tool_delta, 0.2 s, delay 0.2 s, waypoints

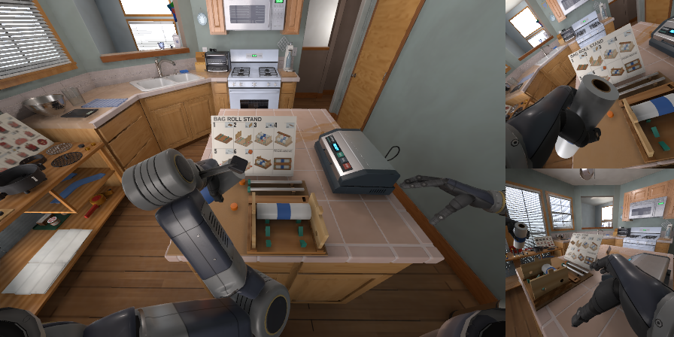R 497 410 311, -77 64 -2, -36 -41 84, 96, tips 15 -12 123, 20 103 125, 4 106 125, -13 106 122, -29 104 102. L -90 348 307, 18 97 15, 16 12 -98, 39, tips 15 -19 124, 21 -72 125, 4 -75 125, -12 -79 121, -27 -80 109. Base. Head 0 41. Camera 1532, 0 66 75, 100 0 0

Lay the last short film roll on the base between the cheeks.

R500500500500499499500t500501500i501502499m500499500r500500500l500500500 L586538536492477511485t499491499i500502500m500501500r500503499l500501500 B500500500 E500500
